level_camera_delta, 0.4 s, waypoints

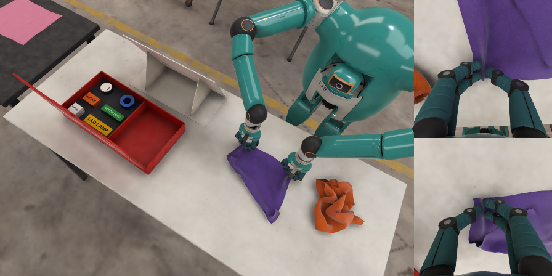R 221 1023 517, 1 100 -1, 84 -2 -54, 1, tips 0 -9 145, 12 9 146, -12 8 147. L 396 1024 395, 1 100 0, -77 1 63, 4, tips 0 12 146, 12 -10 146, -12 -9 146. Base. Camera 1041, 5 88 47, 100 -6 0

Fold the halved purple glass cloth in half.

R502504500500500500499t500501501i500493500m500492500 L499504499500500500496t500493500i500507501m500508501 B500500500
